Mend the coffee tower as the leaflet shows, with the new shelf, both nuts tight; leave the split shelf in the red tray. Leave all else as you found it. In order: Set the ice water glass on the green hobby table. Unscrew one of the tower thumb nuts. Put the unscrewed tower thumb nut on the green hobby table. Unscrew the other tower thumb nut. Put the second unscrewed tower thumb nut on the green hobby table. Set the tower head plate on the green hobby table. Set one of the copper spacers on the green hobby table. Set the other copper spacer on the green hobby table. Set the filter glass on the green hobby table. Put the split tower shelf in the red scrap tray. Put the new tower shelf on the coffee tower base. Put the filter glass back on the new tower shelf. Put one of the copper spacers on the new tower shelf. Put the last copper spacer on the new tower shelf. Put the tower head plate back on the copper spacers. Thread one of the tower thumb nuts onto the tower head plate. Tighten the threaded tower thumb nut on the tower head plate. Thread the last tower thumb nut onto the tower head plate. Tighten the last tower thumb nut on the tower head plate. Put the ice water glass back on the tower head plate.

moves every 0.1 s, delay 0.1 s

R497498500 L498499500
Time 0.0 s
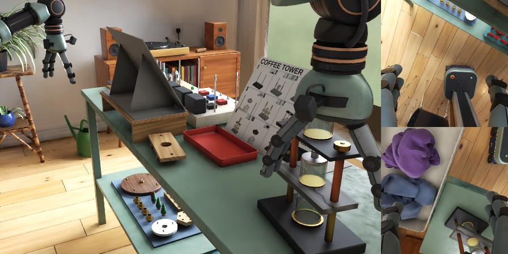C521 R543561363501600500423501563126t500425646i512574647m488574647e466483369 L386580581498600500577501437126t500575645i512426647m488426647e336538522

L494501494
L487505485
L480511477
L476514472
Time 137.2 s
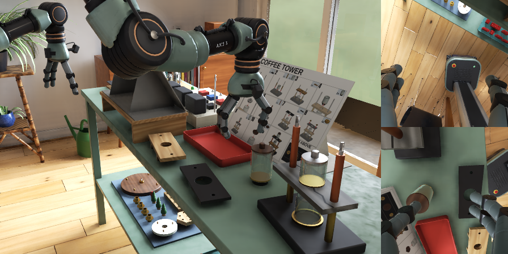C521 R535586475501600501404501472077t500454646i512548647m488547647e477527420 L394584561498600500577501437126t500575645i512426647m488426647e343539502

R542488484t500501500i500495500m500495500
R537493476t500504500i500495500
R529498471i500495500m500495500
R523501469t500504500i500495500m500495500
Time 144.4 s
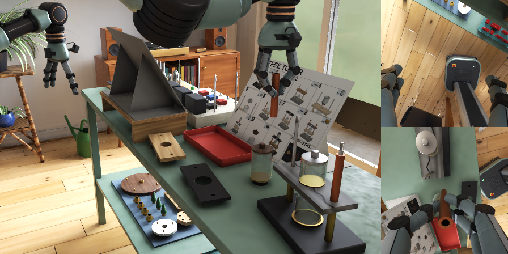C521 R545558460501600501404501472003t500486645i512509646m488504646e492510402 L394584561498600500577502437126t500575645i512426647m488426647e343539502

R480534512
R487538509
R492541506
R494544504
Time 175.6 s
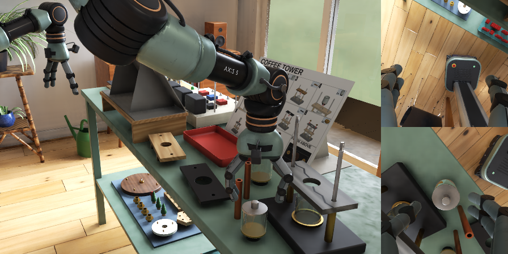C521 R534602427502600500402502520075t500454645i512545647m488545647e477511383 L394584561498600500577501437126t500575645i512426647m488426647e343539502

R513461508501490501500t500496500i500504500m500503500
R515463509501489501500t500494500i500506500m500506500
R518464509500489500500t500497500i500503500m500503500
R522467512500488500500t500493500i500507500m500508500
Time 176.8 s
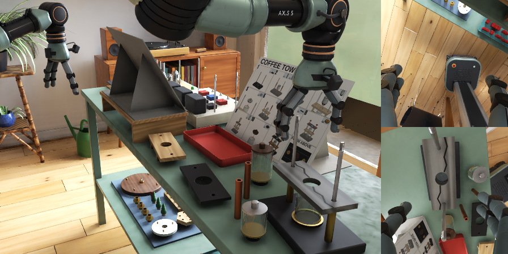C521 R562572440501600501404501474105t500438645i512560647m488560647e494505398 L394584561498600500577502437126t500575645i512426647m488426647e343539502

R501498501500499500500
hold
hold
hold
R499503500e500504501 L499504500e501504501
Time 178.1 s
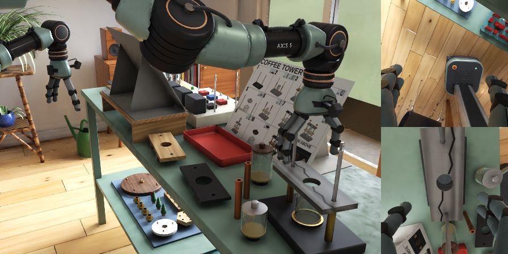C521 R563587440501600501404501472105t500438645i512560647m488560647e495520402 L394599561498600500577502437126t500575645i512426647m488426647e343552502

R499518499e500521500 L499519500e501521501
R499514499e501519499 L499515500e501521501
R499507500e501513498 L498508500e501515501
R498501500
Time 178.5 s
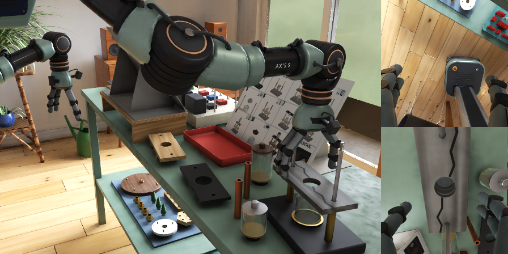C521 R563595440501600501404501472105t500438645i512560647m488560647e495529402 L394607561498600500577501437126t500575645i512426647m488426647e343561502

hold
hold
hold
R498504500t500503500i500499500
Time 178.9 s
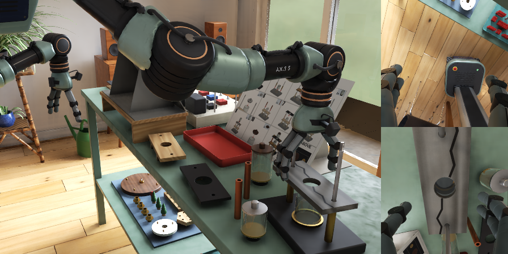C521 R563595440501600501404501472105t500438645i512560647m488560647e495530401 L394608561498600500577501437126t500575645i512426647m488426647e343563502

R497508500t500505501i500498500m500499500
R497510500500499500500t500514501i500491501m500492501
R497509500t500504500i500496500m500496500
R497505500m500497499
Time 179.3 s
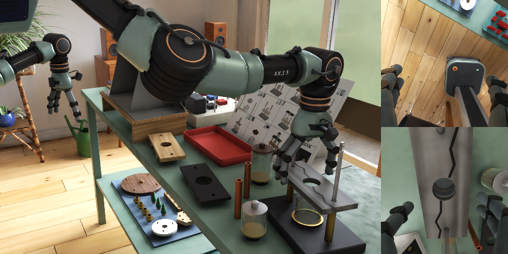C521 R563599440501600501404501471097t500444646i512558647m488559647e494531402 L394608561498600500577502437126t500575645i512426647m488426647e343563502

R498501500t500499500i500497500m500498500
Rt500514500i500488500m500489500
Rt500502500i500496500m500496500
Rt500501499i500497499m500497499
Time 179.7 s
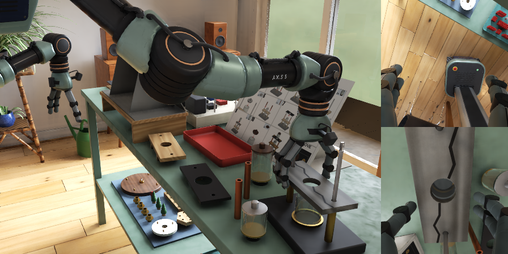C521 R562600440501600501404501471086t500449646i512551647m488553647e494532403 L394608561498600500577501437126t500575645i512426647m488426647e343563502

Rt500493499i500496499m500496499
Ri500496500
Ri500495500m500495500
Ri500499500m500494500
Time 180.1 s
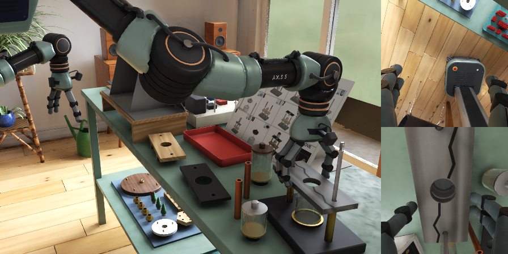C521 R562600440501600501404501471083t500447645i512546646m488547646e494532403 L394608561498600500577501437126t500575645i512426647m488426647e343563502

hold
Rt500512500i500494500m500494500
Rt500523499i500486499m500486499
Rt500532496i500478497m500478497
Ri500477497m500477497
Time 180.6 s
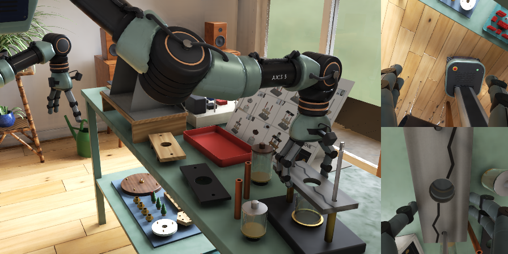C521 R562600440501600501404501471076t500451645i512544647m488544646e494532403 L394608561498600500577501437126t500575645i512426647m488426647e343563502

Rt500530495i500475496m500475496
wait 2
R499496500
R499492500
R499488500
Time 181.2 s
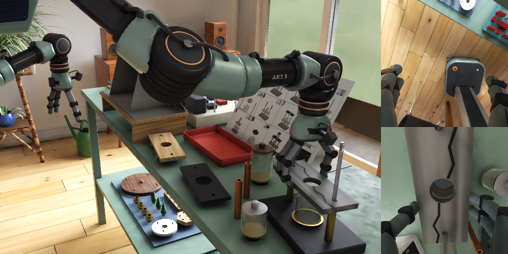C521 R562600440501600501404501471074t500453645i512544646m488543646e494532402 L394608561498600500577501437126t500575645i512426647m488426647e343563502

R499485500
R499483500
R499482501
R499483501
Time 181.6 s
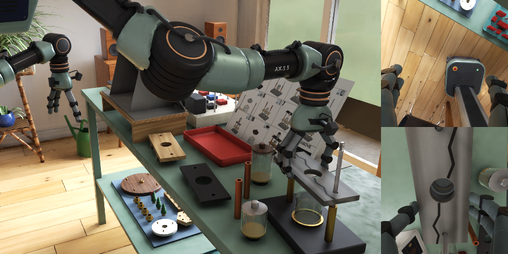C521 R562594440501600501404501471074t500453645i512544647m488544646e495530400 L394608561498600500577501437126t500575645i512426647m488426647e343563502

R499482500
R499482500
R499481501
R499482500
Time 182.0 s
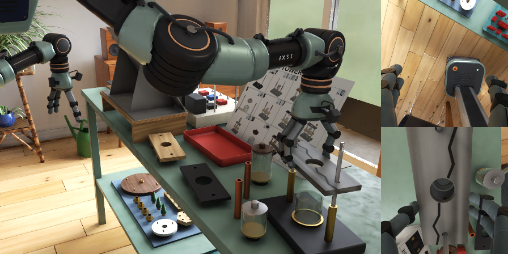C521 R562588440501600501404501471074t500453645i512544646m488543646e496527398 L394608561498600500577502437126t500575645i512426647m488426647e343563502

R500483500
R500483500
R500482500
R500482499
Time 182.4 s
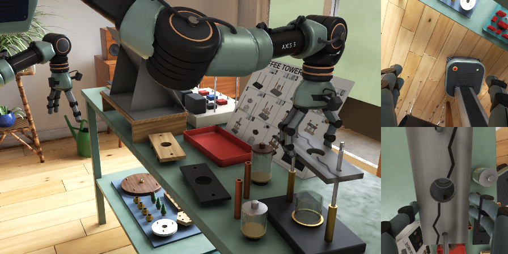C521 R562582440501600501404501471074t500453645i512544646m488544646e497524396 L394608561498600500577502437126t500575645i512426647m488426647e343563502

R499482500
R499482500
R500482499
R500482499
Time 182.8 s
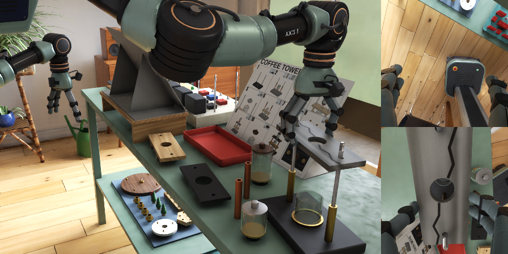C521 R562575440501600501404501471074t500453645i512544646m488543646e498520394 L394608561498600500577502437126t500575645i512426647m488426647e343563502

R499481499
R499481500
R499482500
R499485500
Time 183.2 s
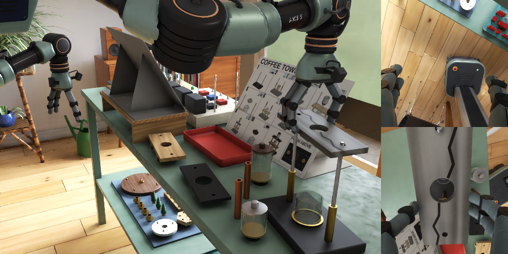C521 R562568440501600501404501471074t500453645i512544646m488543646e499517393 L394608561498600500577501437126t500575645i512426647m488426647e343563502

R498489500
R498493500
hold
hold
